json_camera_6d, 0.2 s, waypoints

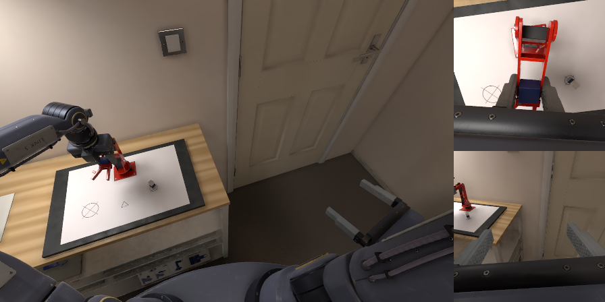R 286 112 510, -54 -51 67, 82 -49 29, 110. L -397 35 724, -1 52 85, 99 -11 8, 32. Base. Camera 738, 0 -63 -77
{"right": {"position": [0.286, 0.112, 0.510], "rotation": [-0.177, -0.706, -0.686, 0.825, -0.486, 0.288], "gripper": 0.110}, "left": {"position": [-0.397, 0.035, 0.724], "rotation": [-0.135, -0.847, 0.514, 0.991, -0.109, 0.080], "gripper": 0.032}, "base": [0.000, 0.000, 0.000]}

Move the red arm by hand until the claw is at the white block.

{"right": {"position": [0.286, 0.112, 0.509], "rotation": [-0.176, -0.705, -0.687, 0.825, -0.487, 0.288], "gripper": 0.110}, "left": {"position": [-0.387, 0.038, 0.724], "rotation": [-0.284, -0.838, 0.466, 0.958, -0.223, 0.182], "gripper": 0.026}, "base": [0.000, 0.000, 0.000]}
